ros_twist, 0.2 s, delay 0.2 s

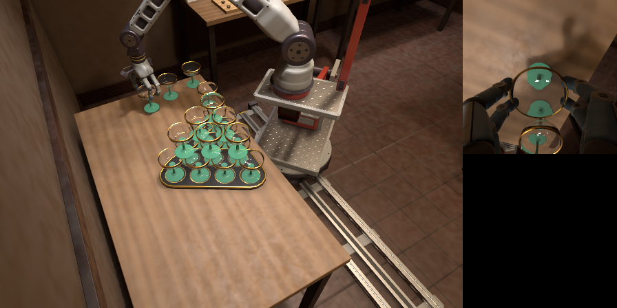R 505 -570 96, 0 0 -100, -31 -95 0, 73, tips 18 -47 147, 18 41 146, -18 42 147, -18 -44 147. Base. Camera 1377 217 927, -61 -28 -75, -39 92 -2

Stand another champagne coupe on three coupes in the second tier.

twist: {linear: {x: 0.002, y: 0.002, z: 0.155}, angular: {x: 0.00, y: 0.00, z: 0.00}}
gripper: {position: 0.058}
thumb: {thumb_x: 0.000, thumb_y: 0.000, thumb_z: 0.000}
index: {index_x: 0.000, index_y: 0.000, index_z: 0.000}
middle: {middle_x: 0.000, middle_y: 0.000, middle_z: 0.000}
ring: {ring_x: 0.000, ring_y: 0.000, ring_z: 0.000}
cmd_vel: {linear: {x: 0.000, y: 0.000}, angular: {z: 0.00}}
